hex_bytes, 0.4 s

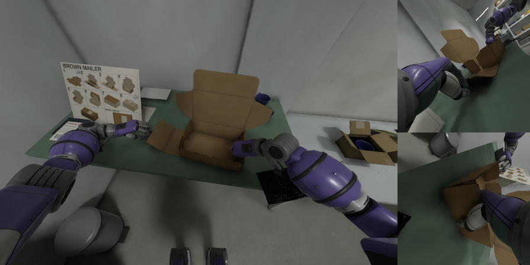R 191 524 321, 21 82 53, -98 19 9, 2, tips 17 36 124, 19 55 124, 4 52 123, -12 49 120. L -246 507 396, 59 78 19, -75 62 -24, 5, tips 15 -34 124, 20 -48 121, 4 -59 125, -12 -59 122. Base. Head 0 51. Camera 1371, 0 77 64, 100 0 0

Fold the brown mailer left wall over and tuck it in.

800800800800800800FFF80080080080080080080080080080080080083265679D90181E8299EA7FE8628008037247FA80078B803800788800800800800800800
